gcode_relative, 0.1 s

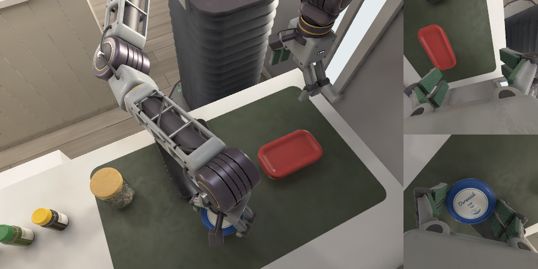R 720 -350 112, 1 0 -100, -82 -57 0, 96. L 527 -60 220, 0 0 -100, -100 0 0, 112. Camera 824 -425 712, -45 18 -88, 42 91 -4

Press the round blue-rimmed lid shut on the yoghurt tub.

T1 G91 G1 X0.0 Y0.2 Z-3.0 A0.0 B0.0 C0.0 S84.0
